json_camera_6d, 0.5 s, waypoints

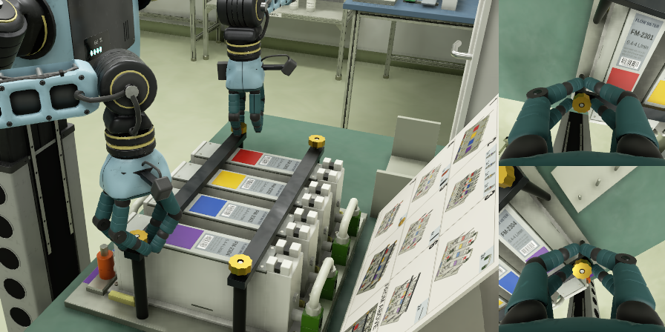R -141 101 794, 2 90 43, -83 26 -50, 0, tips 19 -10 127, 19 5 126, -19 20 131, -19 -20 130. L -1 -77 1117, 6 88 48, -12 48 -87, 0, tips 19 9 127, 19 -5 125, -19 -20 130, -19 20 130. Base. Camera 636, 3 -87 -49
{"right": {"position": [-0.141, 0.101, 0.794], "rotation": [0.565, 0.339, -0.752, -0.825, 0.258, -0.503], "gripper": 0.000, "thumb": [0.019, -0.010, 0.127], "index": [0.019, 0.005, 0.126], "middle": [-0.019, 0.020, 0.131], "ring": [-0.019, -0.020, 0.130]}, "left": {"position": [-0.001, -0.077, 1.117], "rotation": [0.991, 0.008, -0.131, -0.119, 0.483, -0.867], "gripper": 0.000, "thumb": [0.019, 0.009, 0.127], "index": [0.019, -0.005, 0.125], "middle": [-0.019, -0.020, 0.130], "ring": [-0.019, 0.020, 0.130]}, "base": [0.000, 0.000, 0.000]}

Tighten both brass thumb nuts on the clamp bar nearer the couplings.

{"right": {"position": [-0.134, 0.092, 0.806], "rotation": [0.998, -0.035, -0.058, -0.034, 0.490, -0.871], "gripper": 0.040, "thumb": [0.019, -0.028, 0.131], "index": [0.019, 0.028, 0.131], "middle": [-0.019, 0.028, 0.131], "ring": [-0.019, -0.028, 0.131]}, "left": {"position": [-0.007, -0.085, 1.130], "rotation": [0.683, -0.411, 0.603, 0.729, 0.353, -0.586], "gripper": 0.039, "thumb": [0.019, 0.028, 0.131], "index": [0.019, -0.028, 0.131], "middle": [-0.019, -0.028, 0.132], "ring": [-0.019, 0.029, 0.131]}, "base": [0.000, 0.000, 0.000]}
